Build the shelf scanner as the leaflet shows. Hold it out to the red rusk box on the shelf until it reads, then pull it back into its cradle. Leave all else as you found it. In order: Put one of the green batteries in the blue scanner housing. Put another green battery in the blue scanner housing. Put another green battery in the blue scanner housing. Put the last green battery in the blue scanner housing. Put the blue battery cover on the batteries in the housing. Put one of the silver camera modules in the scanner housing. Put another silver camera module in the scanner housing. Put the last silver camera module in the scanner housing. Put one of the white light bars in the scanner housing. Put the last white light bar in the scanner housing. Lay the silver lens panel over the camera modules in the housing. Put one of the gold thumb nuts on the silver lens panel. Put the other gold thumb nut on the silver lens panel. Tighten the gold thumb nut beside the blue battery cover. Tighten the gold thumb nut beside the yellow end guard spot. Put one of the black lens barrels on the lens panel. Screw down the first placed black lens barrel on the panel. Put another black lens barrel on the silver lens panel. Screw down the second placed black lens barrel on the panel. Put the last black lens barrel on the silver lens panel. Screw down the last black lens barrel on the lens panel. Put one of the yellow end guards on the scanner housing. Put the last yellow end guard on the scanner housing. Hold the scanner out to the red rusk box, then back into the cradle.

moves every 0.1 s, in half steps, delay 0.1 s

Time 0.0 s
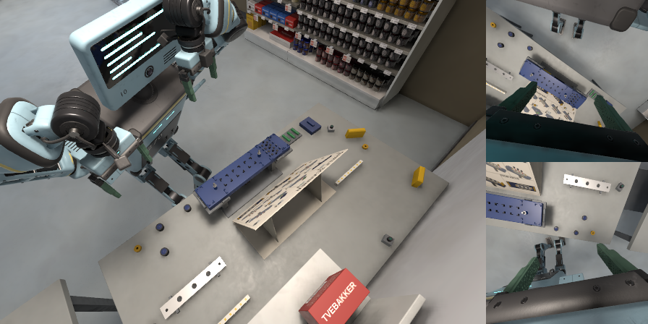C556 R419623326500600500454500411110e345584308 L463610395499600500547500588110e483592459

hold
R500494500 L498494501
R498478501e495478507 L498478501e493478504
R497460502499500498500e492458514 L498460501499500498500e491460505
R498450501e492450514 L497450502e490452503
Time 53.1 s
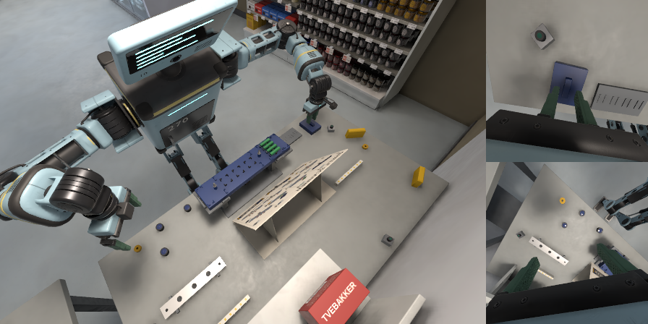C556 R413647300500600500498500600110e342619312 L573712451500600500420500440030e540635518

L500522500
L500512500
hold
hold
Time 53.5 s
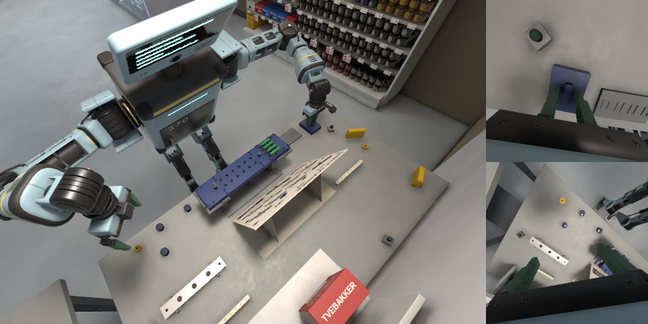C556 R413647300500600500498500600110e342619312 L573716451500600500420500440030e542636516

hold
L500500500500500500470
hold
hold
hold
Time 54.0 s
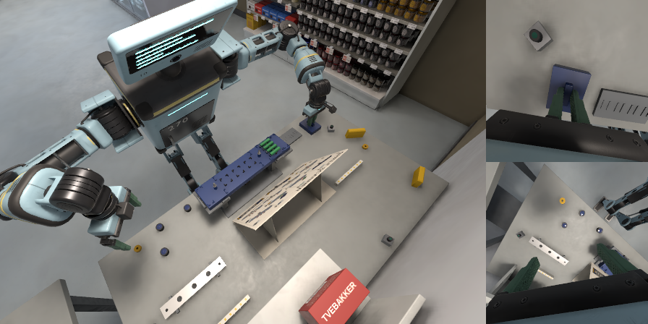C556 R413647300500600500498500600110e342619312 L573716451500600500420500440013e542636516

L500490500
L500472500
L489446491
L470426470
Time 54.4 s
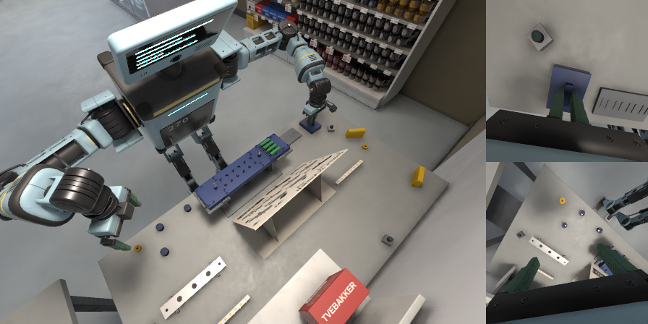C556 R413647300500600500498500600110e342619312 L574714451500600500420500440013e541635517

L453420451
L438428436500498500500
L432436431
L432440431e532492454
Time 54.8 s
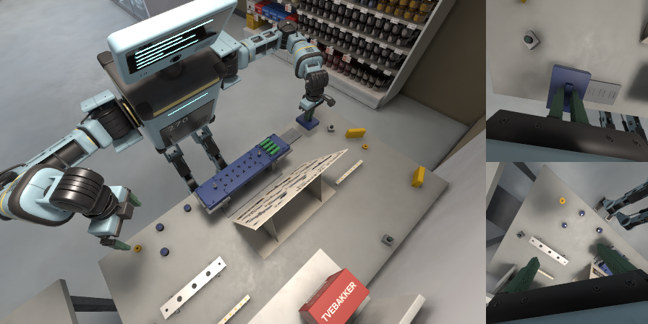C556 R413647300500600500498500600110e342619312 L564698441501600500420501440013e543634515

L432440431500498503500e536484444
L433440430
L432440431500498500500
L431442430
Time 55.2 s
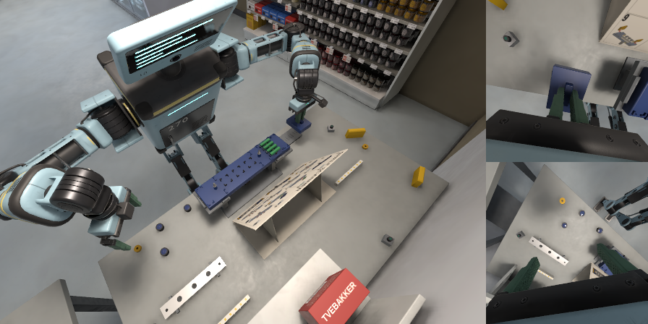C556 R413647300500600500498500600110e342619312 L551686428500600500421500439013e550632503

L429444429500498500500
L429448426e525464404
L427454425499498502500
L424464422
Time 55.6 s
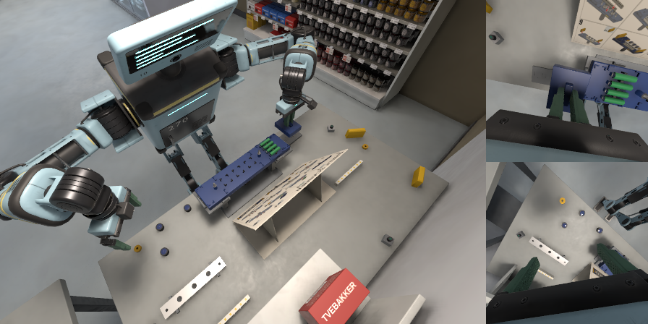C556 R413647300500600500498500600110e342619312 L534672411501600500422501438013e556626483

L428482427
L435504434500498500500
L453520451
L475528474e498502467
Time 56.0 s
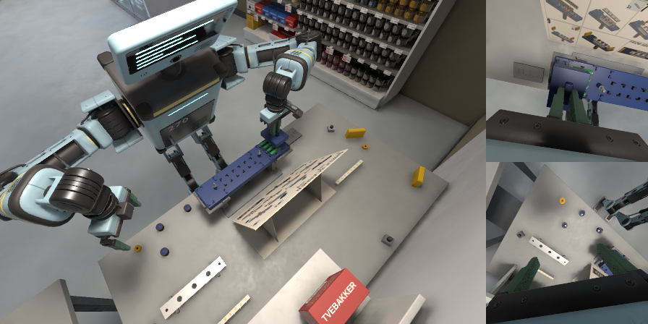C556 R413647300500600500498500600110e342619312 L519668395500600501423501436013e556621461

L492524491
L498512499
hold
hold
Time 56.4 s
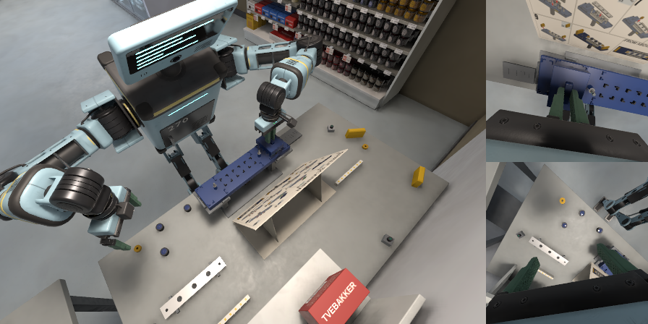C556 R413647300500600500497500600110e342619312 L515673391500600500423500436013e556622456

hold
L500508500
L503514500
L503518500
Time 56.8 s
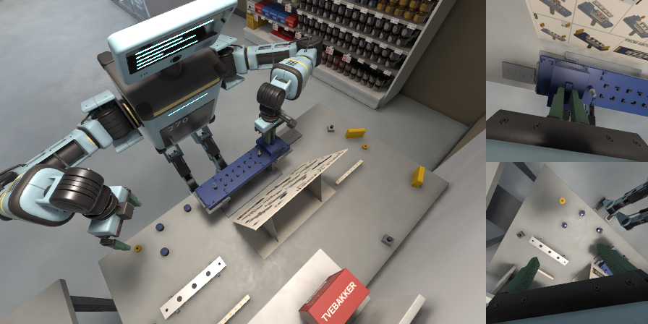C556 R413647300500600500498500600110e342619312 L515674391500600500423501436013e556622456

L500516500
L500516500
L500518500
L499518502
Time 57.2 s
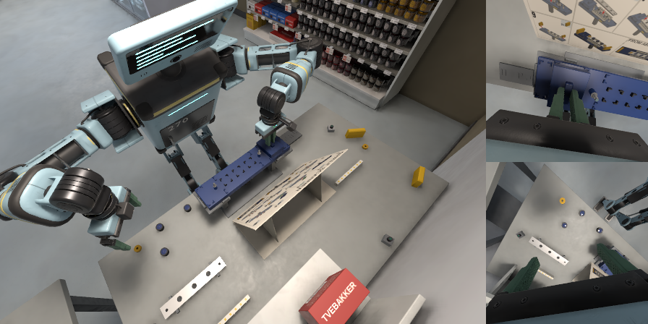C556 R413647300500600500498500600110e342619312 L516677391500600500423500436013e556624456

L499514502
L500516500
hold
hold
